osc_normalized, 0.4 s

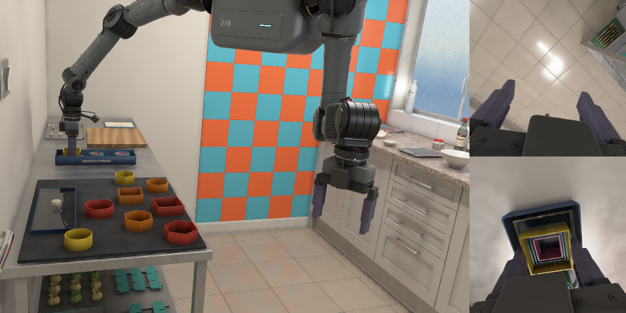R 140 -754 51, 0 0 -100, -55 -84 0, 63. L 274 421 190, 0 0 -100, 0 -100 0, 94. Base. Camera 1080 726 524, -78 -57 -26, -61 79 9

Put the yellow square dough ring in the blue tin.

[0.003, -0.002, -0.057, 0.000, 0.000, 0.000, -0.29, 0.000, 0.000, 0.000, 0.000, 0.000, 0.000, -1.00, 0.000, 0.000, 0.000]
